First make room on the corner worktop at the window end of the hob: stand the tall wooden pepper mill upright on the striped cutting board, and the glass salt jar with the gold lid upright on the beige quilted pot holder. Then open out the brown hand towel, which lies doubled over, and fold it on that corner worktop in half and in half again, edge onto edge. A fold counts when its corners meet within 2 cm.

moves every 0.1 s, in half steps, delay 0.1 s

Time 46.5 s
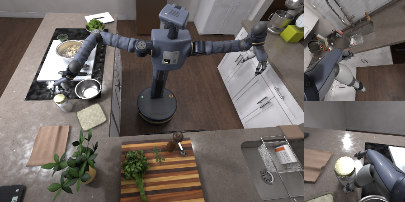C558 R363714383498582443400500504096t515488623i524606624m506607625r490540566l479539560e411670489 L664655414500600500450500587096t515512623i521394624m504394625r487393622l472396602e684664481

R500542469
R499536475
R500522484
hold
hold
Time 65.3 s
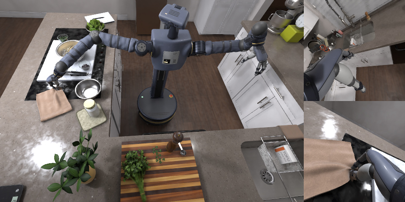C558 R336732415498598482400500509000t514538624i516554626m506545563r490543556l478542551e411667483 L664656414500600500450500587096t515512623i521394624m504394625r487393622l472396602e684664481

hold
hold
hold
hold
R483492510503490501500
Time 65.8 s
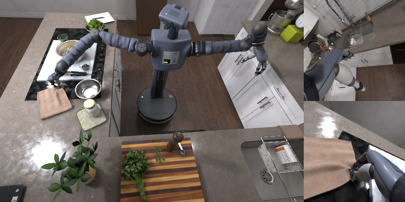C558 R336733416498598483400500509000t514538624i516554626m506545563r490543556l478542551e411666484 L664655414500600500450500587096t515512623i521394624m504394625r487393622l472396602e684664481

R467484523504478500500
R458482528504472500500
R461488524505472501500
R476508510505476501500
R493524497507480500500
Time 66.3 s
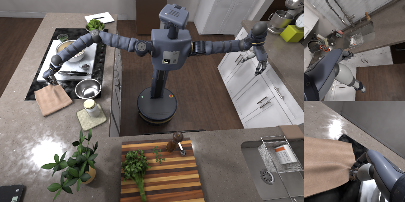C558 R328730421501599487401500489000t515538624i516554626m506545563r490543556l478542551e411668485 L664655414500600500450500587096t515512623i521394624m504394625r487393622l472396602e684664481

R503520493505488501500
R502508496
hold
hold
Rt505535482i507467481
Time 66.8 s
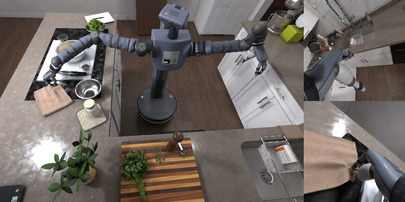C558 R328733421502599490402500482000t515538624i516554626m506545563r490543556l478542551e410670483 L664655414500600500450500587096t515512623i521394624m504394625r487393622l472396602e684664481

Rt503524489i504477488m500500502r500499502l500499501
Rt501503497i501499497m500499504r500498506l500499502
Rt500487500i499514500m500497508l501498507
Rt499484500i497516500m500499508
Rt500484500i498515500r500500502
Rt500494500i499506500m500501503r500500502l500500502
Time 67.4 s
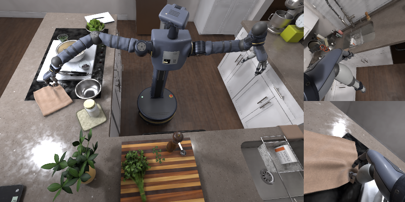C558 R328733420502599490402500482010t515528624i516566625m506543571r490541562l479540557e410670483 L664655414500600500450500587096t515512623i521394624m504394625r487393622l472396602e684664481

Ri500501500m500500502r500500502
R500496500t500502500i500499500r500500502
R498478501t500506500i500497500r500500502
R496460500498506501500t501511499i501492499m500500498r500500499l500500499
R490464499492522502500t501515497i502487497m500500497r500500497l500500497
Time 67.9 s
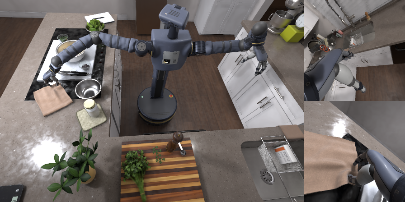C558 R328732420502599490402500482018t515524624i515571625m506543574r490541565l479540559e410670483 L664655414500600500450500587096t515512623i521394624m504394625r487393622l472396602e684664481

R485478498484538505500t500495500i500502500m500500501r500500501l500499501
R476494496481548507500l500500501
R474502495479552508500t499490502l500500502
R474506492479554508500
R474504495479556508500
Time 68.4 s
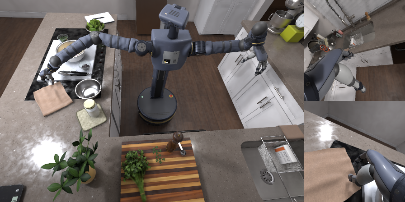C558 R323727419491597477401495516017t515524624i516570625m507543574r490540566l478539559e410669481 L664655414500600500450500587096t515512623i521394624m504394625r487393622l472396602e684664481

R475504494479556508500
R475504494479556508500
R475506494481552507500
R477506493482548509500
R482504494485538507500
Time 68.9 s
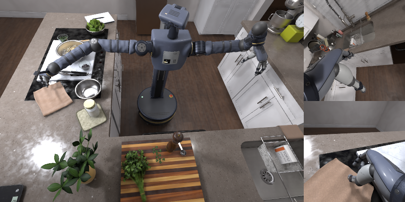C558 R315727417471590469422497563018t515523624i516570625m507543574r490541566l478539560e409678470 L664655414500600500450500587096t515512623i521394624m504394625r487393622l472396602e684664481

R488502496489528505500
R495500499495516503500
R499500498498506501500
hold
R500500500
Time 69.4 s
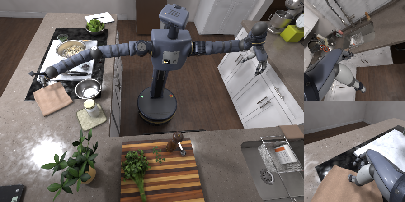C558 R312728416461587469438500579018t515523624i516570625m507543574r490541566l478539560e411685461 L664655414500600500450500587096t515512623i521394624m504394625r487393622l472396602e684664481

R500502500
R500512500
R500522500
R498528501
R499526503
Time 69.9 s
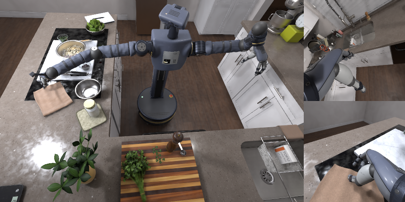C558 R312731416461587469438500578018t515523624i516570625m507543574r490541566l478539560e411686460 L664655414500600500450500587096t515512623i521394624m504394625r487393622l472396602e684664481

R501516502
hold
R500500500
hold
hold
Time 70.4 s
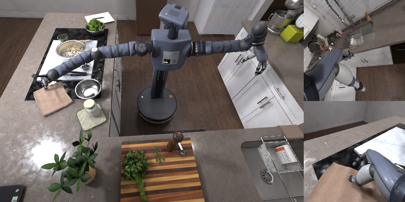C558 R311734417461587469438500579018t515523624i516570625m507543574r490541566l478539560e411686460 L664655414500600500450500587096t515512623i521394624m504394625r487393622l472396602e684664481

hold
R500502500
R500506500
R500510500
R500512500
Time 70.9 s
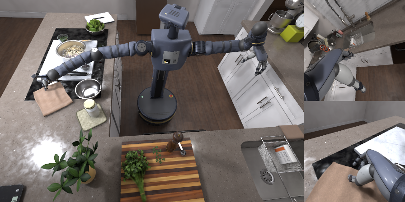C558 R311735417461587469438500579018t515523624i516570625m507543574r490541566l478539560e411687459 L664655414500600500450500587096t515512623i521394624m504394625r487393622l472396602e684664481

R500512500
R500512500
R500500500
hold
hold
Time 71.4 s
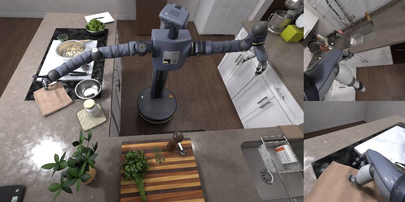C558 R312736417461587469438500579018t516523624i516570625m507543574r490541566l478539560e411687460 L664656414500600500450500587096t515512623i521394624m504394625r487393622l472396602e684664481

Rt498500500
hold
R499502498
R499500498
Rt498499500
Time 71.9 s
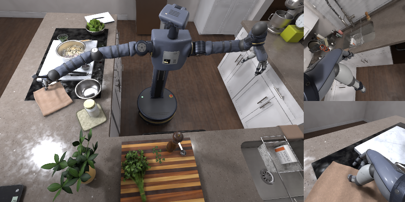C558 R312736417461587469438500579018t515524624i516570625m507543574r490541566l478539560e411687460 L664656414500600500450500587096t515512623i521394624m504394625r487393622l472396602e684664481

R500498500t499505500i499497500
Rt500505500
Rt500505500i500496500
Rt500505500i500496500
Ri500496500
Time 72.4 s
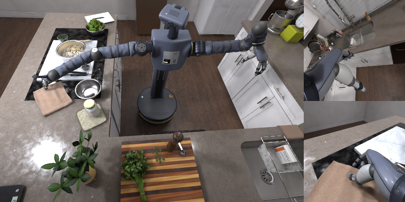C558 R312735417461587469438500579011t515528625i515567625m507543574r490541566l478539560e411687460 L664655414500600500450500587096t515512623i521394624m504394625r487393622l472396602e684664481

Rt499505500i500496500
Rt499505499i500496500
Rt499505499i500496500
Rt500505500i501496500
Ri501495500
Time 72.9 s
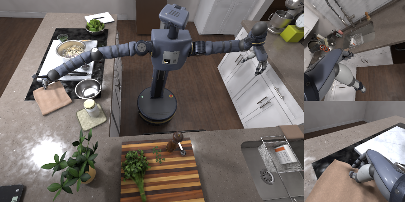C558 R312735417461587469438500579001t515535624i516560625m507543574r490541566l478539560e411687460 L664655414500600500450500587096t515512623i521394624m504394625r487393622l472396602e684664481

Rt500504500i501495500
Rt499505500i500495500
Rt499506500i500495500
Rt500506500i501494500
Rt500508499i501493499
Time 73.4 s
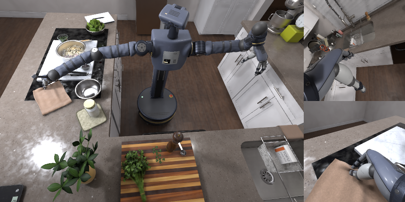C558 R312735417461587469438500579000t515538626i516557627m507543574r490541566l478539560e411687460 L664655414500600500450500587096t515512623i521394624m504394625r487393622l472396602e684664481

Rt500504499i501491498
Rt500510497i501491497
Rt502524491i504478491m500500498r500500498l501500498
Rt504536483i507467483m500500497r500500497
Rt504540479i508462478m500500497l501500497
Rm500500497r500500497
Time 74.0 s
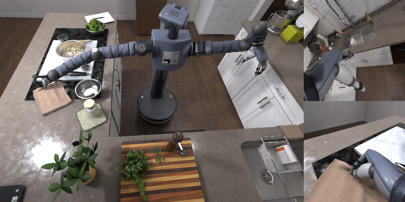C558 R312735417461587469438500579000t515540626i516554626m507543572r490540563l479539557e411687460 L664655414500600500450500587096t515512623i521394624m504394625r487393622l472396602e684664481

Rm500500497r500500497l501500498
Rm500500497r500500497l500500498
Rm500500497r500500497l500500498
Rm500500497l500500498
Rm500500497r500501497l500501498
Rm500500497l500501498
R498502501m500501498
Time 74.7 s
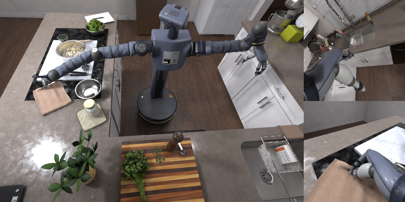C558 R312735417461587469438500579000t515540626i516554626m507543565r491541558l479540553e411687460 L664655414500600500450500587096t515512623i521394624m504394625r487393622l472396602e684664481

Rm500501498r499501499l500501499
hold
Rm500501499r499501499l500501499
Rr500502499
R500500500
R504486495r500501500
R509470488
R515454482
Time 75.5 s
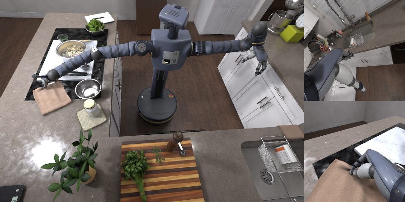C558 R312733416461587469438500579000t515540626i516554626m507545563r490543556l478542551e411686460 L664655414500600500450500587096t515512623i521394624m504394625r487393622l472396602e684664481

R518448480501500502500
R517450482
R514456484
R508472490
hold
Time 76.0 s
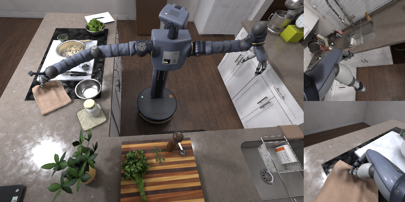C558 R316721411460587469438499579000t515540626i516554626m507545563r490543556l478542551e411684461 L664655414500600500450500587096t515512623i521394624m504394625r487393622l472396602e684664481

R499498498
hold
hold
hold
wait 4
R514484484499500498500
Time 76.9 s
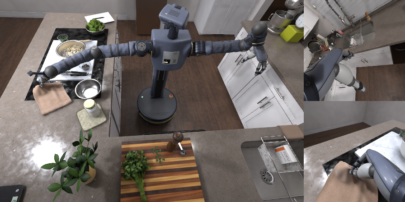C558 R316721411460587469438499579000t515540626i516554626m507545563r490543556l478542551e411684461 L664655414500600500450500587096t515512623i521394624m504394625r487393622l472396602e684664481

R528466469496500498500
R541448452495500496500
R549436442495498496500
R553432437495498496500
R554432434495498496500
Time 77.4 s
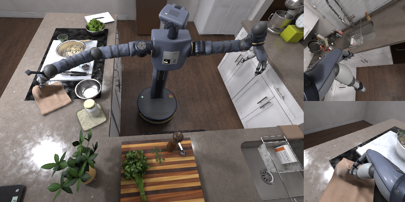C558 R326708400463587466438504578000t515540626i516554626m507545563r490543556l478542551e412684454 L664655414500600500450500587096t515512623i521394624m504394625r487393622l472396602e684664481

R556436431495498496500
R558438430495498496500
R561442427495500496500
R563448426492500495500
R564460424492498495500
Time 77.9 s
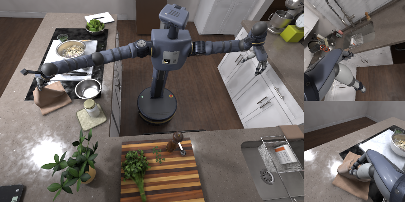C558 R339693383467586462437510577000t515540626i516554626m507545563r490543556l478542551e417682441 L664655414500600500450500587096t515512623i521394624m504394625r487393622l472396602e684664481

R565478423493498497500
R565510423492498498500e522500463
R562540425492498498500
R559556429492500498500
R559558429492500498500
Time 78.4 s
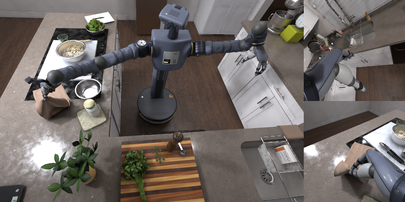C558 R359693361470584455436517575000t515540626i516554626m507545563r490543556l478542551e426682427 L664656414500600500450500587096t515512623i521394624m504394625r487393622l472396602e684664481

R557558432493498500500
R555558436493498500500
R550560444495498499500
R547562446495500499500
R543562448
